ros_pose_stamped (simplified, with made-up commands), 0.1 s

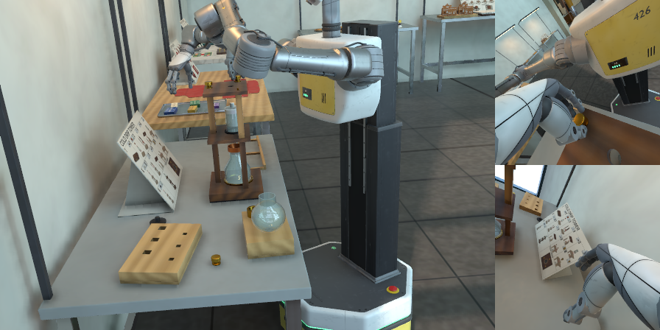R 441 -520 315, 0 0 -100, 92 39 0, 89, tips 10 -1 133, 26 104 135, 7 104 135, -11 44 71. L 357 -149 407, 0 0 -100, 89 45 0, 26, tips 15 -29 133, 27 -70 135, 4 -72 135, -11 -47 60. Base. Camera 1101 1451 727, -40 -85 -35, -89 45 -7
right_pose: {position: {x: 0.4411, y: -0.5205, z: 0.3153}, orientation: {x: -0.553, y: -0.833, z: -0.001, w: 0.000}}
right_gripper: {position: 0.0887}
right_thumb: {thumb_x: 0.0101, thumb_y: -0.0013, thumb_z: 0.1334}
right_index: {index_x: 0.0259, index_y: 0.1035, index_z: 0.1353}
right_middle: {middle_x: 0.0069, middle_y: 0.1037, middle_z: 0.1355}
right_ring: {ring_x: -0.0106, ring_y: 0.0438, ring_z: 0.0712}
left_pose: {position: {x: 0.3574, y: -0.1487, z: 0.4066}, orientation: {x: -0.525, y: -0.851, z: 0.001, w: 0.000}}
left_gripper: {position: 0.0259}
left_thumb: {thumb_x: 0.0151, thumb_y: -0.0291, thumb_z: 0.1335}
left_index: {index_x: 0.0270, index_y: -0.0704, index_z: 0.1352}
left_middle: {middle_x: 0.0037, middle_y: -0.0721, middle_z: 0.1351}
left_ring: {ring_x: -0.0108, ring_y: -0.0470, ring_z: 0.0601}
base: {forward: 0.0000, left: 0.0000, turn_left: 0.000}

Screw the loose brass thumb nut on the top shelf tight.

right_pose: {position: {x: 0.4411, y: -0.5203, z: 0.3153}, orientation: {x: -0.553, y: -0.833, z: 0.000, w: 0.000}}
right_gripper: {position: 0.0889}
right_thumb: {thumb_x: 0.0104, thumb_y: -0.0013, thumb_z: 0.1334}
right_index: {index_x: 0.0263, index_y: 0.1036, index_z: 0.1353}
right_middle: {middle_x: 0.0068, middle_y: 0.1041, middle_z: 0.1354}
right_ring: {ring_x: -0.0107, ring_y: 0.0438, ring_z: 0.0713}
left_pose: {position: {x: 0.3570, y: -0.1485, z: 0.4068}, orientation: {x: -0.521, y: -0.854, z: 0.001, w: 0.001}}
left_gripper: {position: 0.0265}
left_thumb: {thumb_x: 0.0151, thumb_y: -0.0291, thumb_z: 0.1345}
left_index: {index_x: 0.0260, index_y: -0.0694, index_z: 0.1353}
left_middle: {middle_x: 0.0067, middle_y: -0.0721, middle_z: 0.1351}
left_ring: {ring_x: -0.0108, ring_y: -0.0430, ring_z: 0.0711}
base: {forward: 0.0000, left: -0.0001, turn_left: 0.000}
